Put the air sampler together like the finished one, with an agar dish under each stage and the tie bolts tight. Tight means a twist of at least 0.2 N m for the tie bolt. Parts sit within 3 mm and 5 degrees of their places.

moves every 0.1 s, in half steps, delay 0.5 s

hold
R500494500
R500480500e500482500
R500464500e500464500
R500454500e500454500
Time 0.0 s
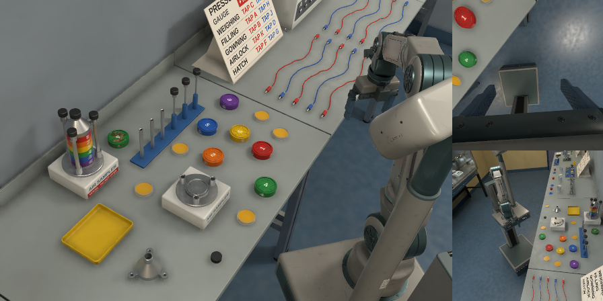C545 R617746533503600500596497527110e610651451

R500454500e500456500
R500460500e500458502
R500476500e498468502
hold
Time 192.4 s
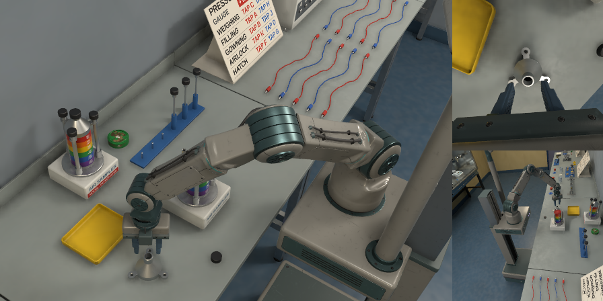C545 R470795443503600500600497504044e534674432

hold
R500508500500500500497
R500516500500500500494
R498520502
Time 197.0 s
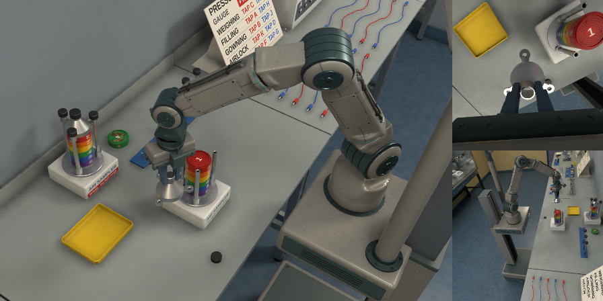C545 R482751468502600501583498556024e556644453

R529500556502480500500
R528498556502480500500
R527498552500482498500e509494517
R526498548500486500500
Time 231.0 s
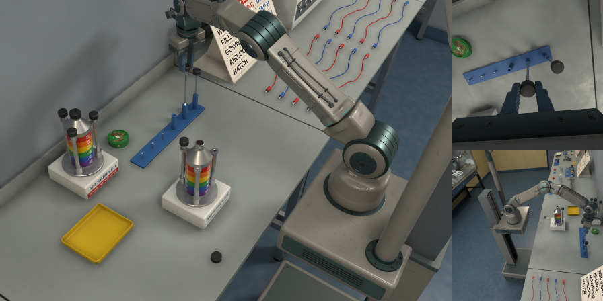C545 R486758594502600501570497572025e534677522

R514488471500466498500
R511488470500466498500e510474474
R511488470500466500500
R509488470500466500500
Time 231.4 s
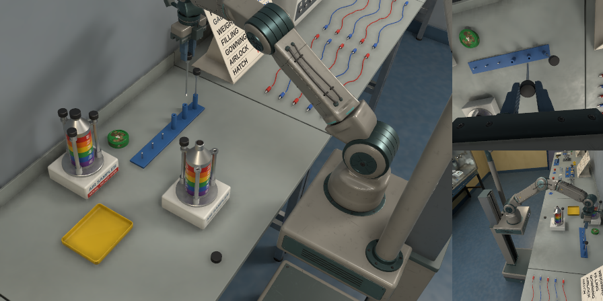C545 R487747590502600502560497580025e537670519

R512488472500466500500
R510488472500466500500
R509488470500466500500
R511488470500466500500
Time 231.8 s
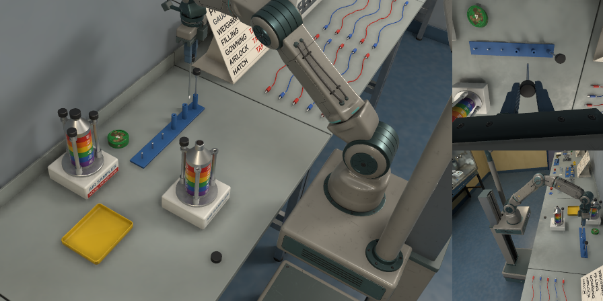C545 R489744584502600502538497593025e540664514

R512486472500466500500
R512486472500466500500
R512488472500466498500
R512488472500466498500
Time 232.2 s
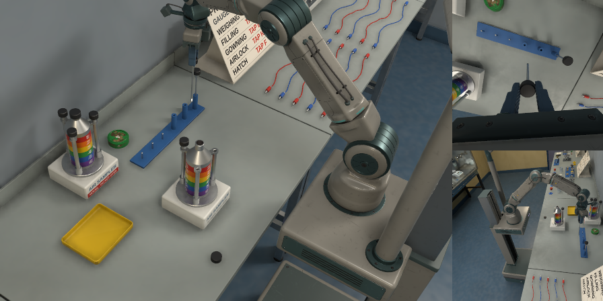C545 R491742577501600503513497599025e544658510

R509488470498466500500
R511488470498466500500
R512488472500466500500
R511488470500466500500
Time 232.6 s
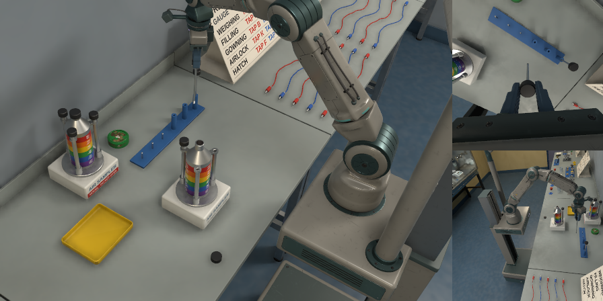C545 R493739571500600503488497599025e548652506

R511488470500466500500
R512486472500466500500
R512488472500466500500
R512488472500466500500
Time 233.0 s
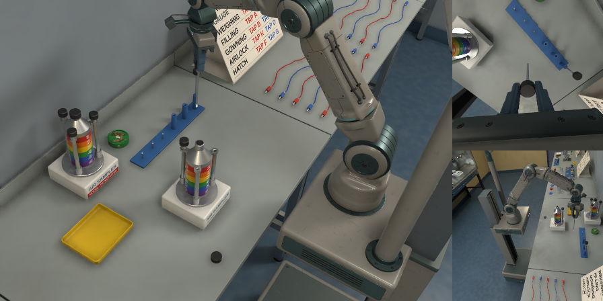C545 R496737564500600503463497593025e553648503

R512488472500466500500
R512488472500466500500
R509488470500466500500
R512488472500466500500e517488483
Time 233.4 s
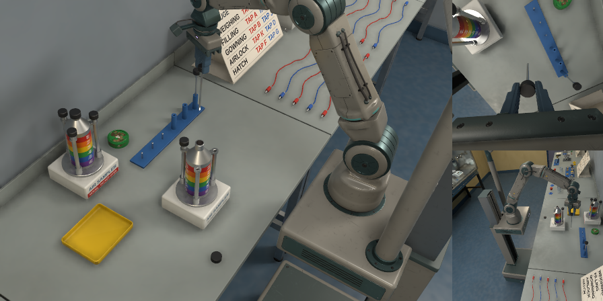C545 R498735558499600503441497581025e558643500

R512486472498464500500
R510486472498466500500
R510488472500466500500
R511488470500466500500
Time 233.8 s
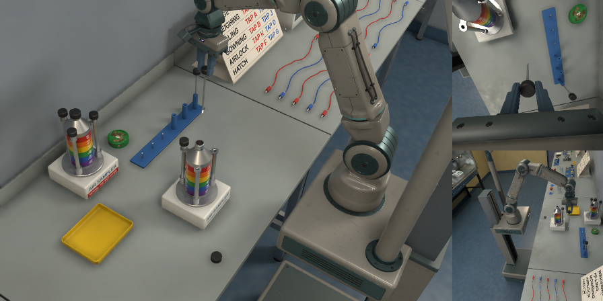C545 R501732551498600503422497563025e563640498

R511488470500466500500
R511488470500466498500
R512488472500466498500
R510488472500466500500
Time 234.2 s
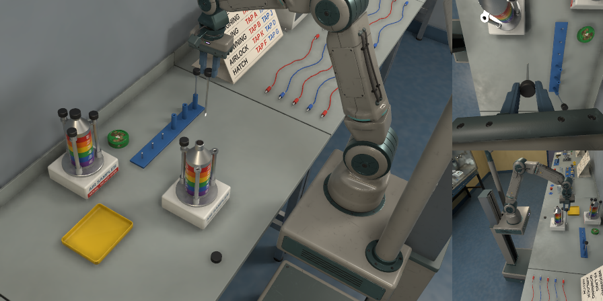C545 R504729545497600501409497541025e568637494

R512486472500466500500
R511486470500466500500
R511488470500466500500
R511488470500466500500
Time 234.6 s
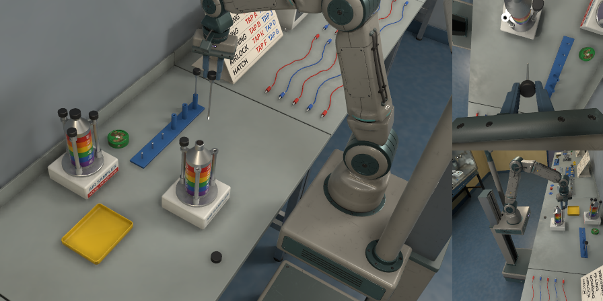C545 R506727539497600501401497517025e573635492

R512488472498466500500
R512488472498466500500
R510488472500466500500
R509488468500466500500
